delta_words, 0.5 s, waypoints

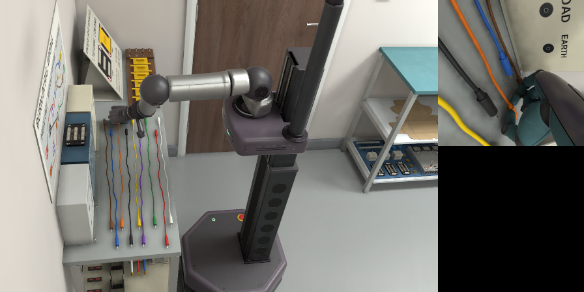R -300 1295 1479, -12 79 60, -98 0 -19, 1, tips 17 35 106, 18 58 107, 7 44 65, -10 41 57, -21 40 52. Base. Camera 1295, 7 68 73, 99 -11 0

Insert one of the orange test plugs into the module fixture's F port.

R right 4 up 58 near 19 ccw 11 close 1t501504499i501495499m500500499r499502499l500502498 B500500500
